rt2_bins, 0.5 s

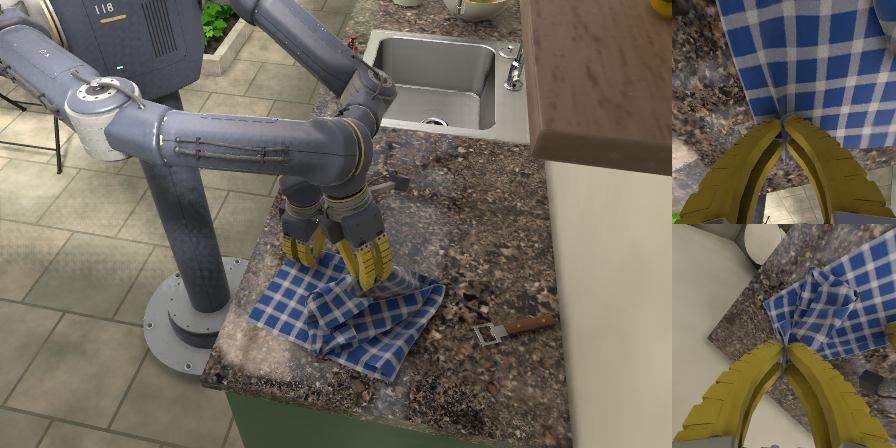R 815 62 172, 27 10 -96, -96 10 -26, 1. L 606 72 7, 0 0 -100, 49 -87 0, 2. Camera 1191 -277 837, -55 40 -73, 59 81 0

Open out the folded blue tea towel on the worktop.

0 128 128 128 128 128 128 254 128 128 128 128 128 128 243
